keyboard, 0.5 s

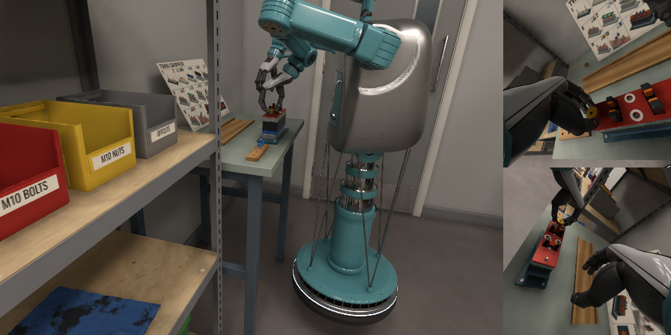R 72 194 1384, 0 100 -1, -67 -1 -74, 52, tips 15 13 125, 24 80 125, 7 80 125. L 80 235 1167, 0 100 1, 99 0 10, 19, tips 15 -29 124, 24 -63 125, 6 -62 125. Base. Camera 1210, 1 37 93, 100 -3 0

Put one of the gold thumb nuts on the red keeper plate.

L> e8 x15 thumb 0 -1 -1
